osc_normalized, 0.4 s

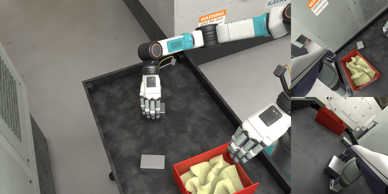R 624 -207 867, 5 12 -99, 39 91 14, 72, tips 15 4 122, 21 90 122, 4 91 123, -13 91 119, -28 91 104. L 511 164 1082, 0 0 -100, -100 0 0, 93, tips 15 10 122, 21 -103 119, 4 -105 123, -13 -106 119, -28 -102 98. Camera 853 438 1698, -19 -64 -74, -93 36 -8

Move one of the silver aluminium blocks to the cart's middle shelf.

[0.000, 0.000, 0.000, 0.000, 0.000, 0.000, -0.28, 0.000, 0.033, 0.000, 0.000, -0.031, 0.002, 0.000, -0.046, 0.000, 0.000, -0.050, 0.000, -0.001, -0.025, 0.007, 0.000, 0.000, 0.000, 0.000, 0.000, 0.000, -1.00, 0.000, 0.000, 0.000, 0.000, 0.000, 0.000, 0.000, 0.000, 0.000, 0.000, 0.000, 0.000, 0.000, 0.000, 0.000]
